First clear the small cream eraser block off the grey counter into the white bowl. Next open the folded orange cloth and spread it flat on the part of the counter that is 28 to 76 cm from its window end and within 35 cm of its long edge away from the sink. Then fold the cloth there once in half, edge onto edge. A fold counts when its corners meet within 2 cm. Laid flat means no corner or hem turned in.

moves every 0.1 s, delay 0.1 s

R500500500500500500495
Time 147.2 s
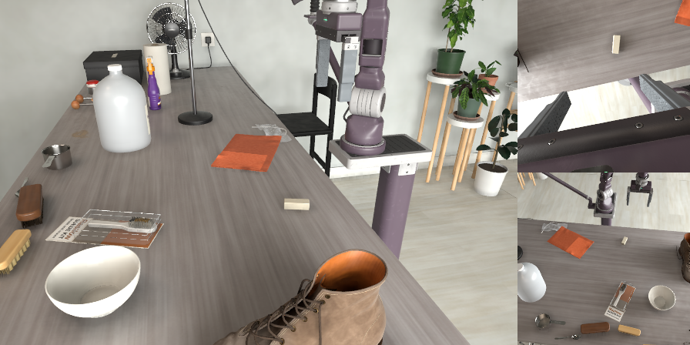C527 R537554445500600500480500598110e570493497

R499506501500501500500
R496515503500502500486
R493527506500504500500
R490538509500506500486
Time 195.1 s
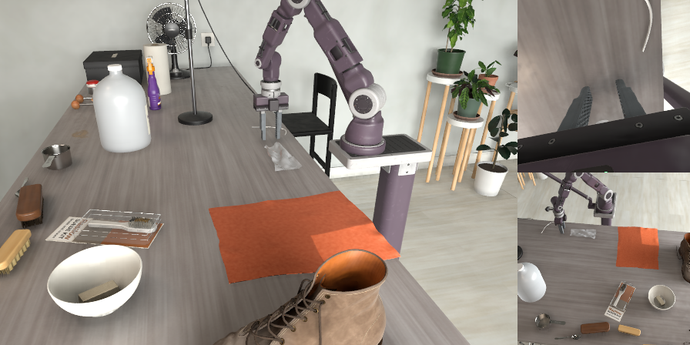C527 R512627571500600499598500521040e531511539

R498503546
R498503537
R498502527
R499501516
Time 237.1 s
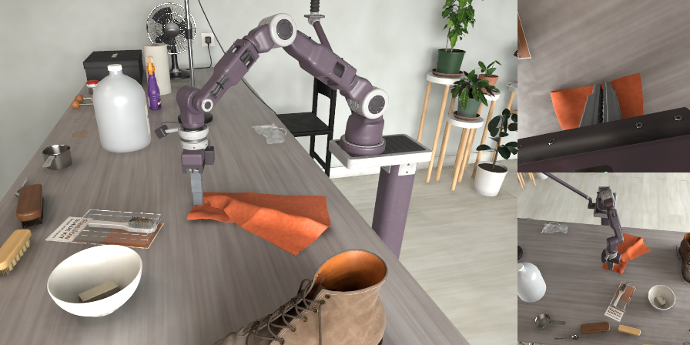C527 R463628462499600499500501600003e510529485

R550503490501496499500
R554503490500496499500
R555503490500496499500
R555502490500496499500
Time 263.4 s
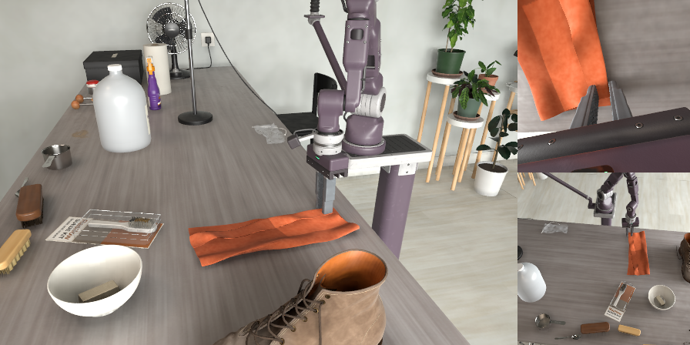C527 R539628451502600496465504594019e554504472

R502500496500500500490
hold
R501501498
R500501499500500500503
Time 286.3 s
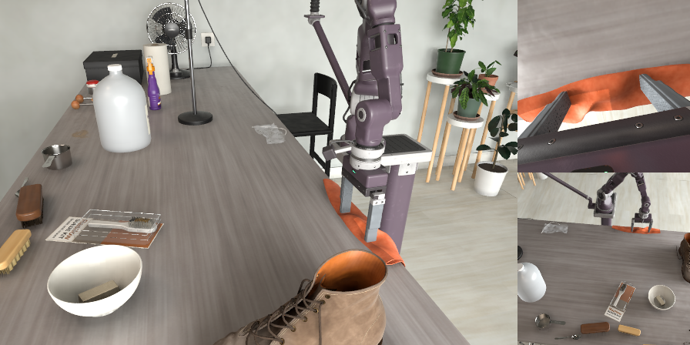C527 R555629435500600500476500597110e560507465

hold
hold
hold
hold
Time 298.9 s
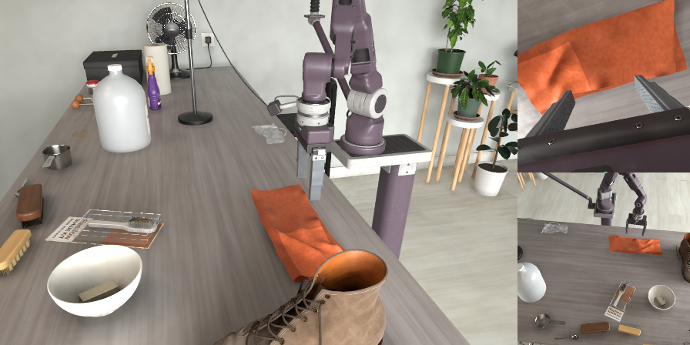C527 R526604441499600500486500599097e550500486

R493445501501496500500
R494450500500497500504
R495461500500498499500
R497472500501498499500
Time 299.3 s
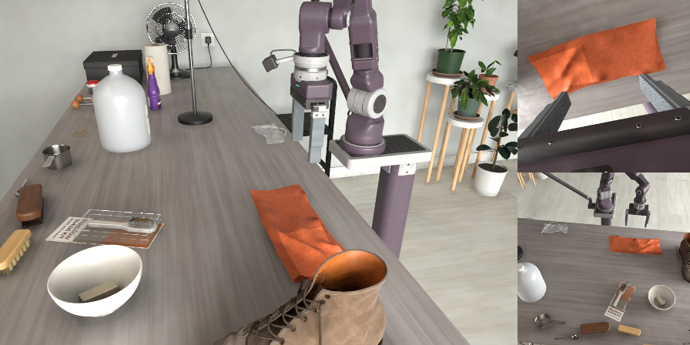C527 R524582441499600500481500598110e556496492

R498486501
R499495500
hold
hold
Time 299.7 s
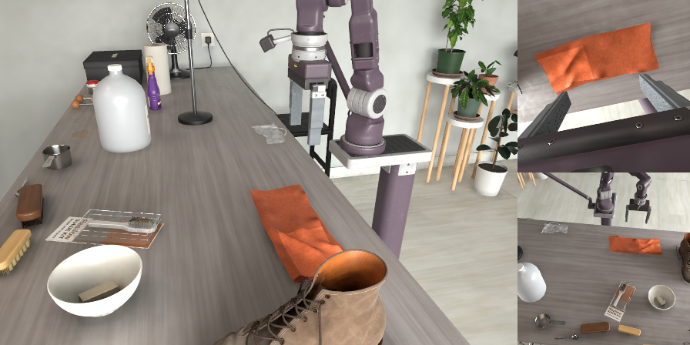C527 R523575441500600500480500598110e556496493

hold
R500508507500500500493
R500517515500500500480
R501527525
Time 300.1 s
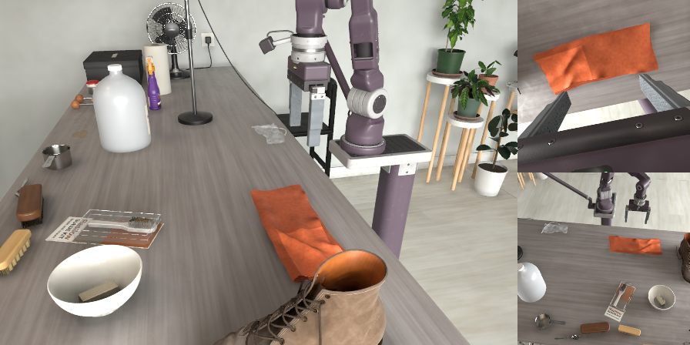C527 R523577443500600501480499598110e556496493

R501533531500500500474
R501539536
R501541539500500501485
R501542539
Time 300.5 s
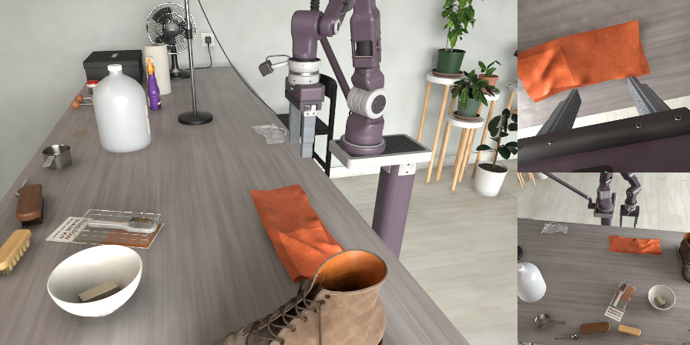C527 R523591456500600500480500598066e559495497

R501542540500500500486
R501541539
R501540538500501500491
R501535533
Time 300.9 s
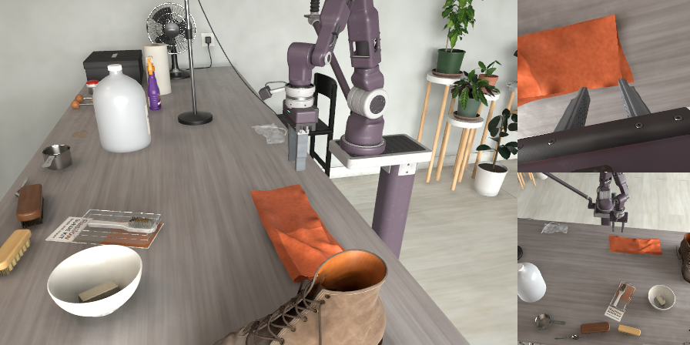C527 R523608471500600500480500598039e557495498

R501528526
R501516515
hold
hold
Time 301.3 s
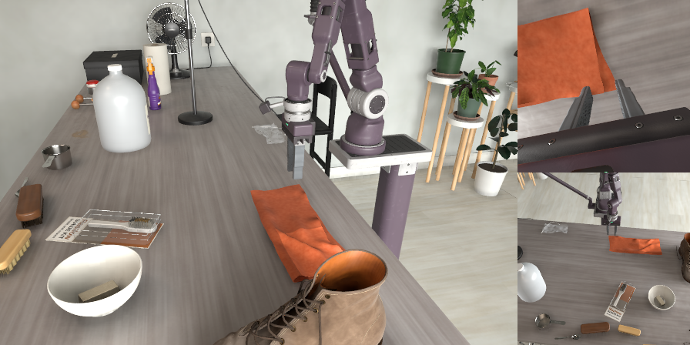C527 R524618480500600499480501598038e550497497

hold
hold
R502507500
R504514500499499499500e493505483
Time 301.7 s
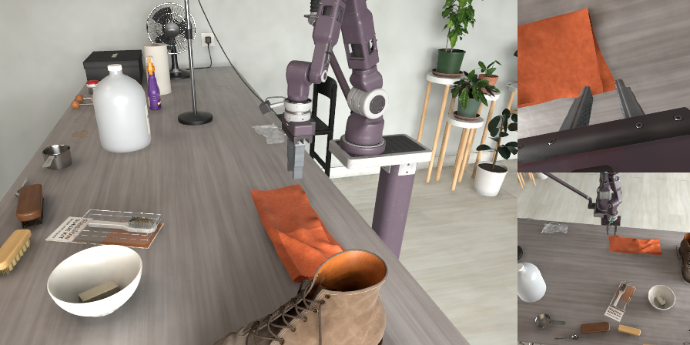C527 R524618480500600500480500598038e551497497

R505518501e493508473
R504517501499500500500e494509472
R503515501e493509478
R502512500e492508485
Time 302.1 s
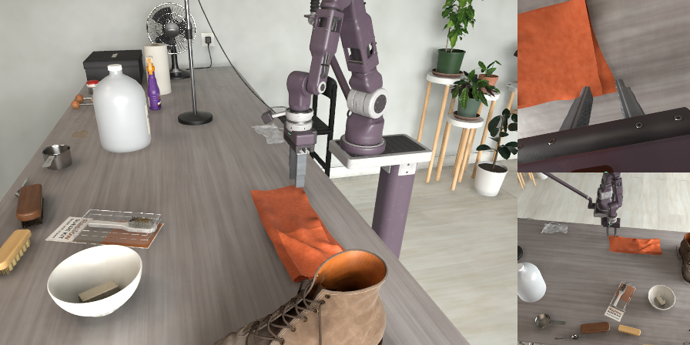C527 R525625481500600498480502598038e548500488

R501509500e493506489
R501507500e494505492
R500504500e496503496
Re498501498
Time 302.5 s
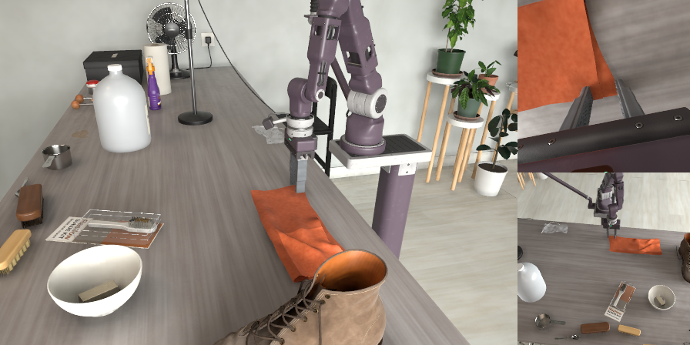C527 R526629481500600498480502598038e545503483

hold
hold
R500502500500500500500
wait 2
R500501501500500500495
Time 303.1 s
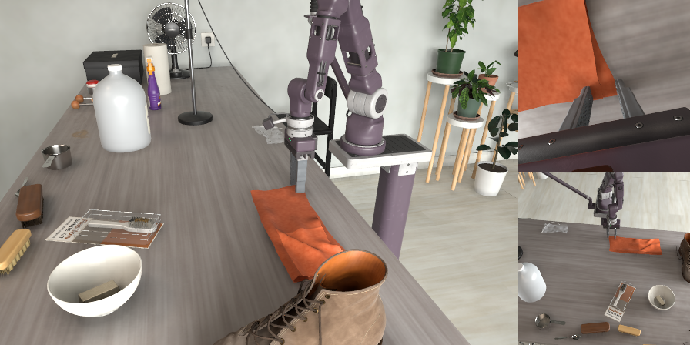C527 R526629481500600498480502598038e545503483

R500501502500500500490
R500501503500500500490
R500501503500500499490
R499501503
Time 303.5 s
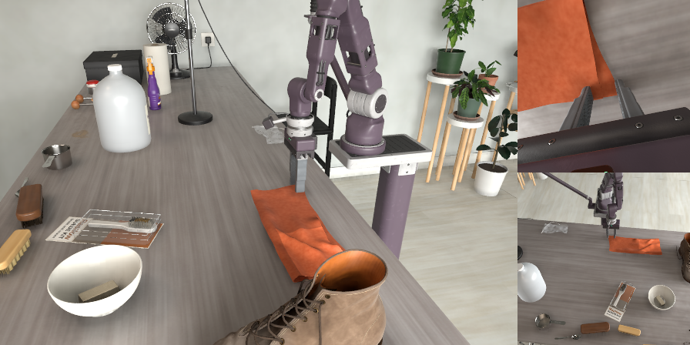C527 R526629481500600497480503598029e544503484

R499501503499500500490
R500501503499500500490
R500501503500500500490
hold
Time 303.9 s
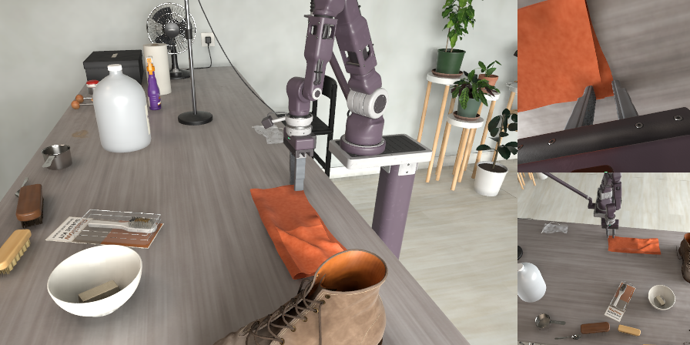C527 R525629482501600496480504598020e543502486

hold
hold
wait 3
R500501502500500500493
R499501503
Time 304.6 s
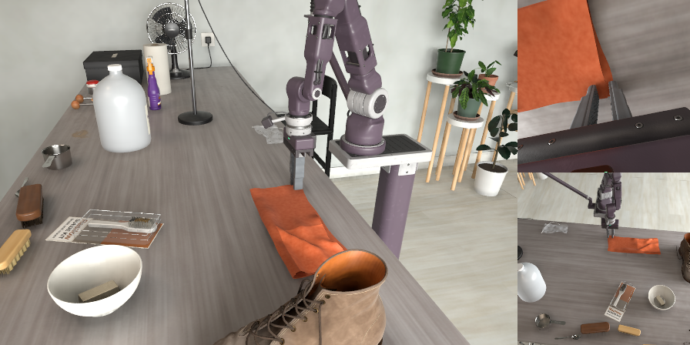C527 R525629483501600497480503598013e543502486

Re498501499
R500501501
hold
hold
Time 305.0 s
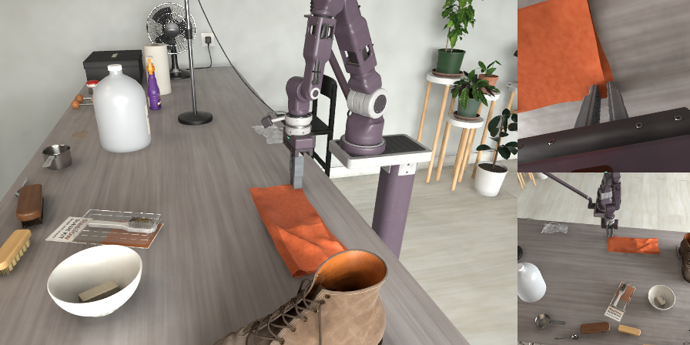C527 R525629483500600496480504598013e543502486

R500491501
R500481501
R500470500
R500463498500500500512
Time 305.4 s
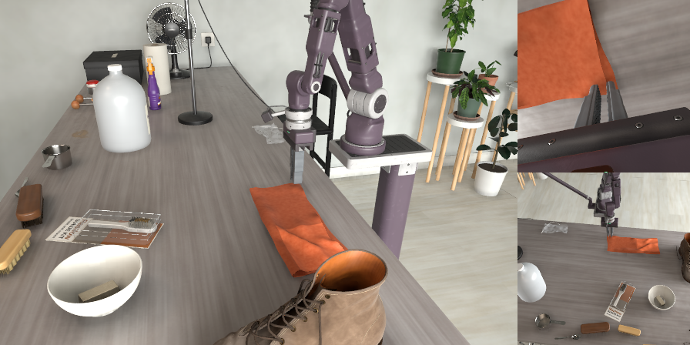C527 R525624483500600496480504598012e547500488

R499455491
R499453481500500499533
R498455470501500499500
R497459461501500500540
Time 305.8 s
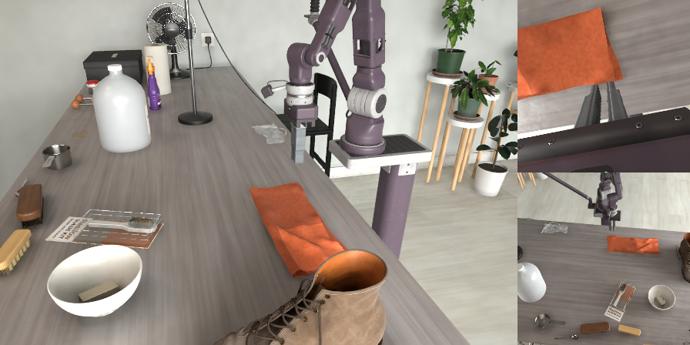C527 R525606478501600496480504598022e562494498

R497462457501500500533
R498464456501500500534
R497464456
R497464456501500500517
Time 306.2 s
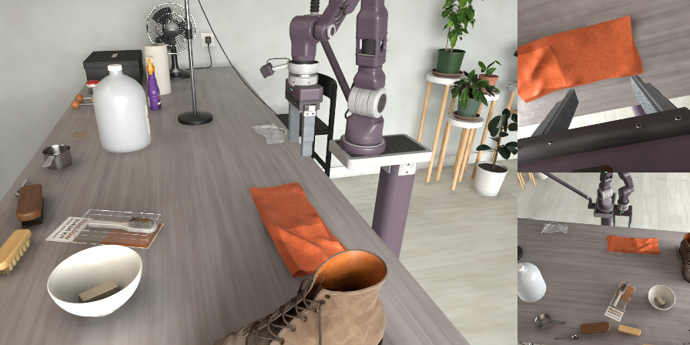C527 R524590461500600498480502598086e566494498

R497467458
R498470462500500500508
R498477471
R498484480500500500500
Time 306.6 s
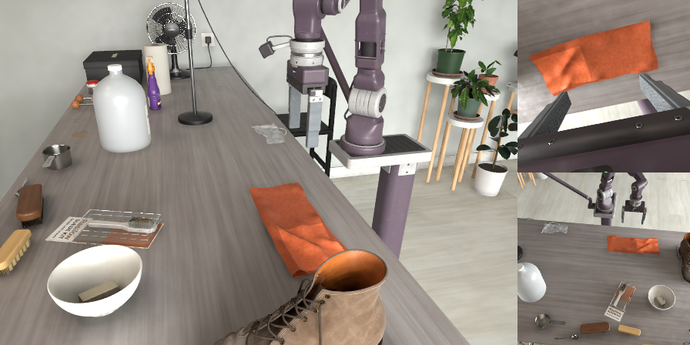C527 R523577446500600500480500598110e563495492

R499492489
hold
hold
hold
R501506507500500500493
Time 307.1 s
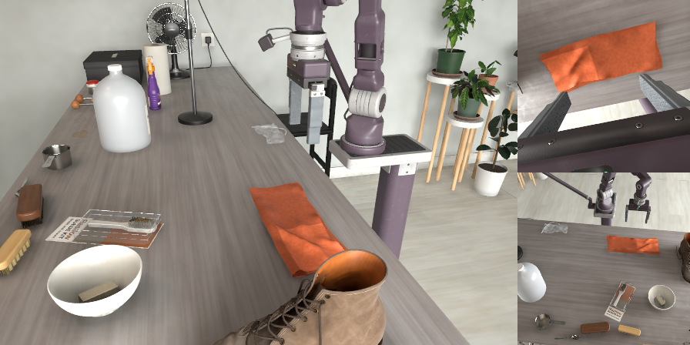C527 R523574442500600500480500598110e562496489

R501515516500500500479
R502525526499500500500
R503532532499500500463
R503536537
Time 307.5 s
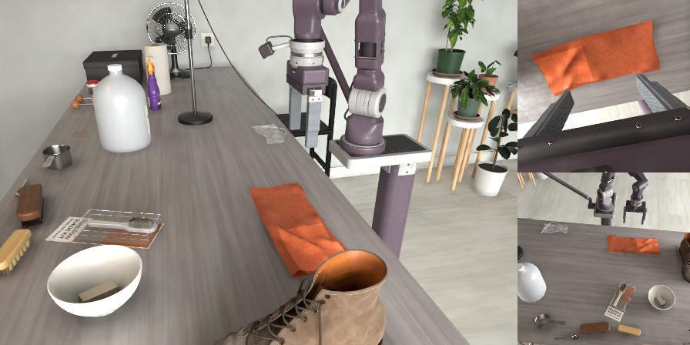C527 R523580447500600499480501598090e563495492

R503538540500500500485
R504539541
R504540541499500500485
R503539541
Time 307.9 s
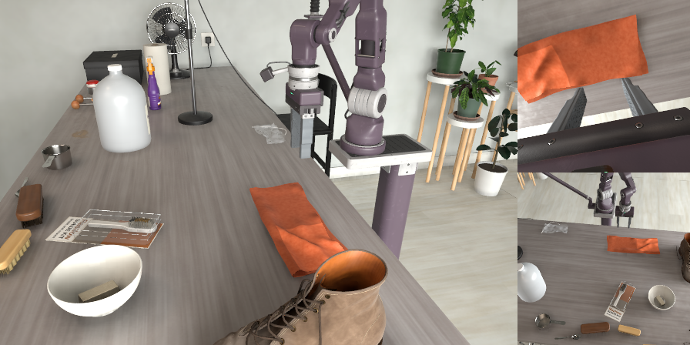C527 R524596463501600498480502598058e564494496

R503539540500501500487
R503537536
R503535529500500500500
R502533519
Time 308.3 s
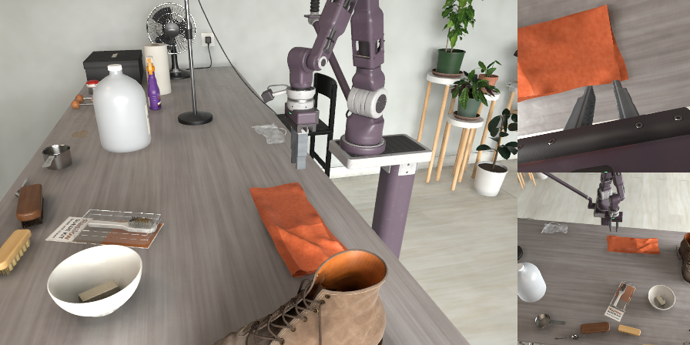C527 R525612479501600497481503598030e559495495

R501531511
R500525504e476513479
R500519501e482512481
R500514500
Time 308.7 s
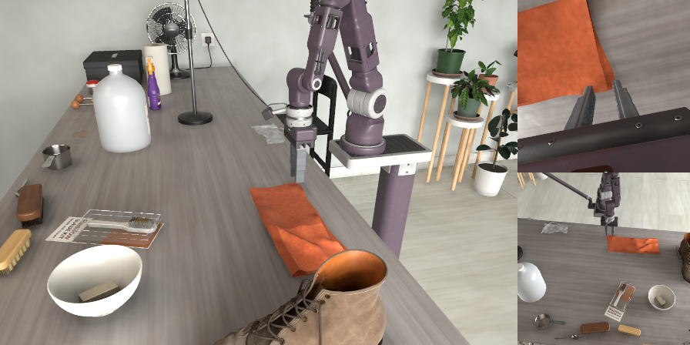C527 R526624484501600496480504598030e547500489

R500511500
R500506500
R500502500500500500496
R500502501
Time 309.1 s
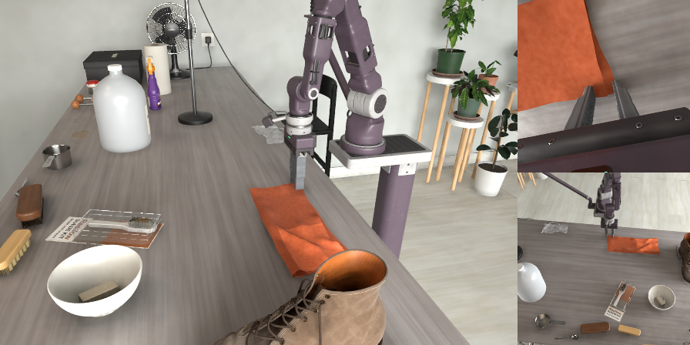C527 R526629484501600497480503598030e543502485

R500502501500500500490
R500502502499500500490
R500502502499500500495
R499501503
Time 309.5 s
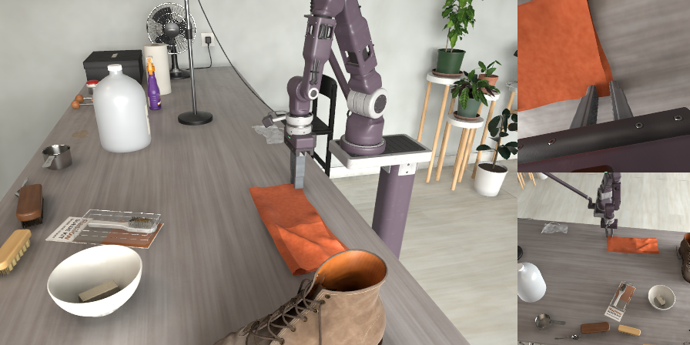C527 R526629484500600496480504598021e543502486

R499501503
hold
hold
hold
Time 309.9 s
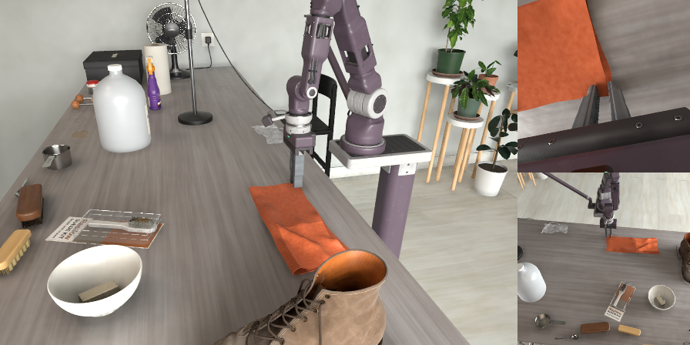C527 R525629485500600496480504598017e542502487

R500492500
R500481500
R500470500
R500463499500500499511
R499457491
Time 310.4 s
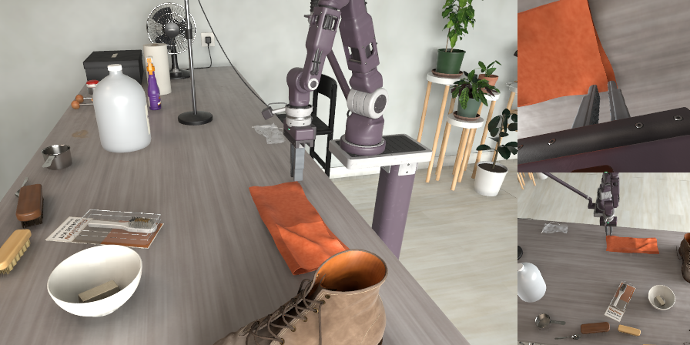C527 R525622485500600496480504598016e550498490

R498453481500500500531
R497454470501500500500
R496458462502500500524
R496462457
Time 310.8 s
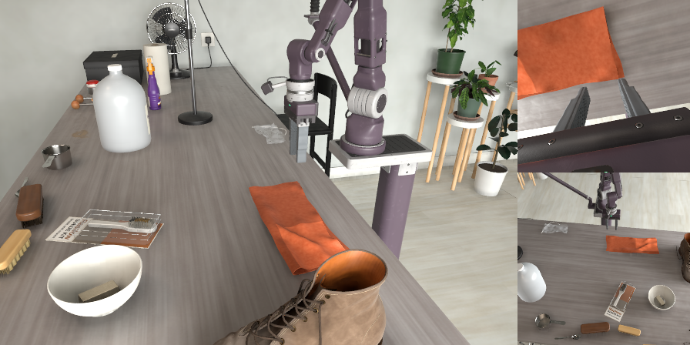C527 R525604479501600496480504598047e565494500

R496463455501501500520
R496464456
R496464456501500500517
R496466458
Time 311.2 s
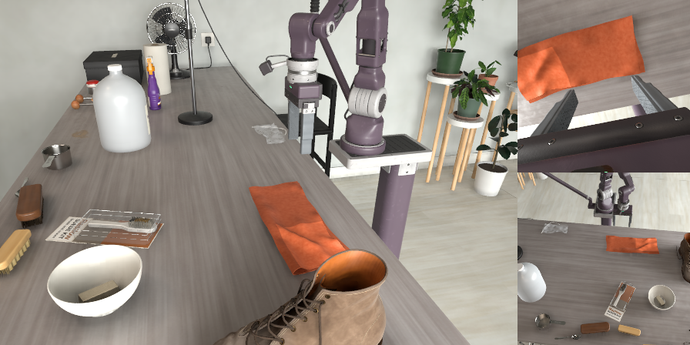C527 R523589462500600498481502598087e566494498

R497470463501500499507
R497476471
R498484480500500500500
R499491489
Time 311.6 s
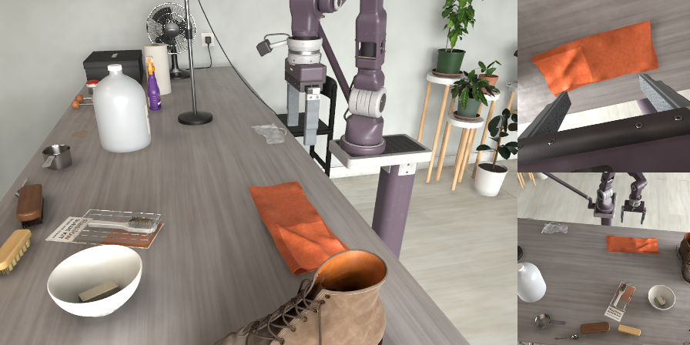C527 R522577447501600500481500598110e563495491

hold
hold
hold
hold
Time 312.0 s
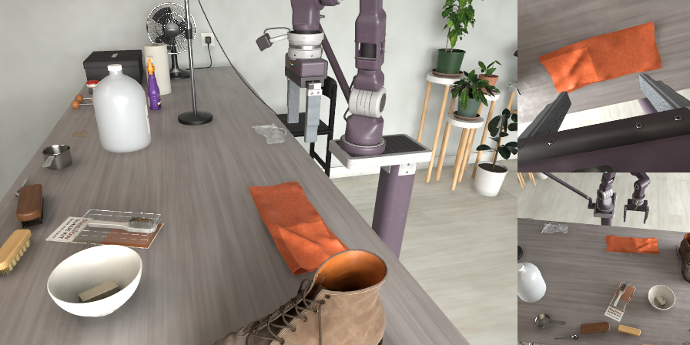C527 R522575444501600500481500598110e562496489

hold
hold
hold
hold
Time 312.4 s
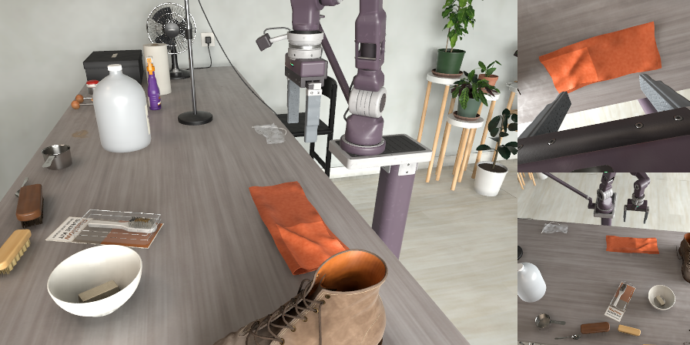C527 R522575444501600500481500598110e562496489

hold
hold
hold
hold
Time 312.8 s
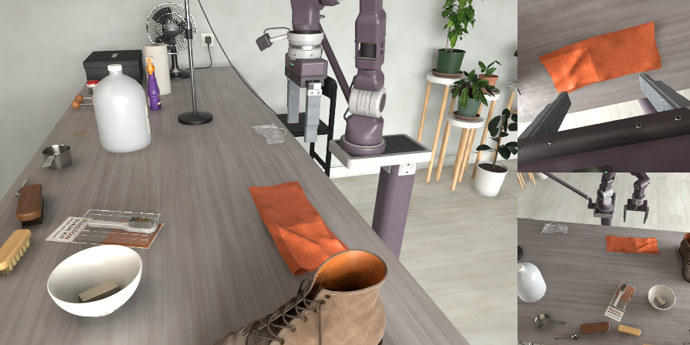C527 R522575444501600500481500598110e562496490

done
